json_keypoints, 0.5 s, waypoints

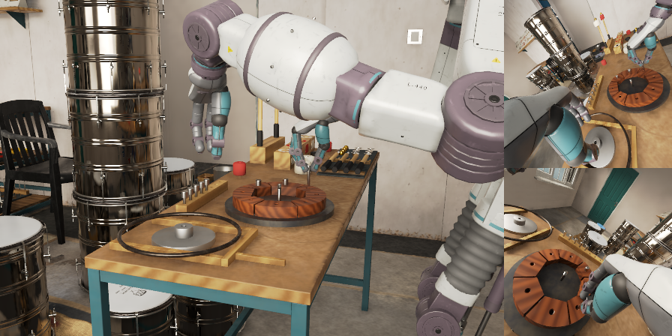R 412 21 109, 0 0 -100, 100 2 0, 3, tips 22 45 153, 33 66 155, 9 71 154. L 520 401 215, 0 0 -100, -64 76 0, 50, tips 21 -23 153, 29 -93 154, 6 -93 154. Camera 103 1283 390, 34 -91 -22, -94 -35 1
{"right": {"points": [411.4, 21.3, 229.1, 400.1, 21.2, 109.1, 423.0, 21.6, 109.1], "thumb": [21.5, 45.0, 152.7], "index": [33.2, 65.8, 154.6], "middle": [8.8, 70.7, 154.4]}, "left": {"points": [520.2, 401.1, 335.1, 497.5, 427.3, 215.0, 542.6, 373.9, 215.2], "thumb": [21.4, -22.8, 152.9], "index": [29.4, -93.0, 154.3], "middle": [5.5, -93.2, 154.3]}}

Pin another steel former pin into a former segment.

{"right": {"points": [406.2, 25.7, 221.6, 401.2, 22.9, 101.3, 421.2, 23.3, 102.1], "thumb": [22.7, 57.7, 148.5], "index": [31.7, 60.1, 152.5], "middle": [8.4, 61.9, 150.5]}, "left": {"points": [520.2, 401.1, 335.1, 497.4, 427.4, 215.0, 542.6, 373.8, 215.2], "thumb": [21.6, -22.6, 152.9], "index": [29.4, -92.4, 154.3], "middle": [5.3, -93.7, 154.3]}}
